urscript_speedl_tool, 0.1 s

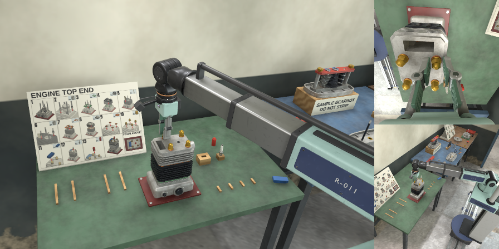R -28 620 912, 0 100 0, -45 0 89, 22. Base. Camera 850, 4 54 84, 100 -8 0

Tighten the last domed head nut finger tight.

speedl(in_tool([0.000, 0.000, 0.000, 0.00, 0.00, -2.22]), a=5)
rq_move(196)
set_base([0.000, 0.000, 0.00])
